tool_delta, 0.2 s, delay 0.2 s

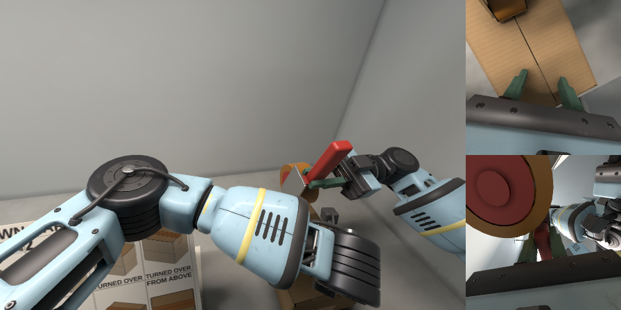R 172 260 294, -98 -1 -20, 19 32 -93, 22. L 194 442 197, 20 90 39, 89 0 -46, 55. Base. Head 0 34. Camera 1362, 0 56 83, 100 0 0

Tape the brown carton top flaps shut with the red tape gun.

R493524499500500501478 L499500506500500500500 E500500
